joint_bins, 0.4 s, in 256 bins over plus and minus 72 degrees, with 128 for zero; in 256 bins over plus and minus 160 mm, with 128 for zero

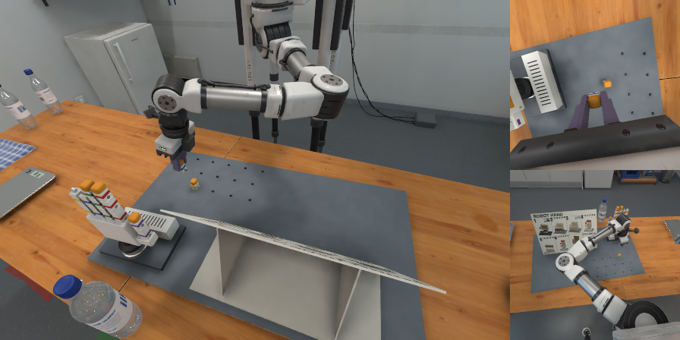R joints -47 82 82 110 -91 -88 21, 708 -114 155, 2 -24 -97, -100 -10 1, 21. Torso joints 613. Base. Camera 1057 318 591, -63 -34 -70, -41 91 -8

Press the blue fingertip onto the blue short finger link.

152 140 118 92 120 120 136 1 128 128 128 128
